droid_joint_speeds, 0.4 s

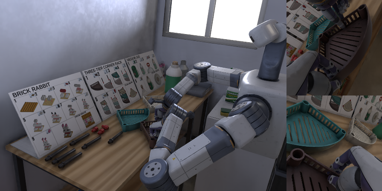R joints 86 23 -102 108 53 -102 132, 520 -90 34, 3 2 -100, 70 -71 1, 0, tips 15 40 124, 23 52 126, 5 52 124, -10 42 56, -22 42 51. L joints 46 42 -62 133 35 -82 45, 429 77 33, 2 2 -100, -86 51 -1, 0, tips 17 -39 124, 25 -51 125, 7 -52 125, -10 -43 56, -22 -42 51. Torso joints 655. Camera 32 1022 659, 44 -82 -36, -87 -49 6

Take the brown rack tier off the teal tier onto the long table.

[-0.02, 0.00, -0.01, -0.02, -0.02, 0.02, 0.00, 1.00, -0.006, -0.018, 0.014, 0.003, 0.012, 0.006, 0.000, 0.008, 0.004, 0.000, 0.000, 0.000, 0.000, 0.000, 0.000, -0.02, 0.00, -0.01, -0.01, -0.03, 0.03, 0.00, 0.99, -0.002, 0.019, 0.013, 0.003, -0.009, 0.005, 0.001, -0.010, 0.006, 0.000, 0.000, 0.000, 0.000, 0.000, 0.000, 0.000]
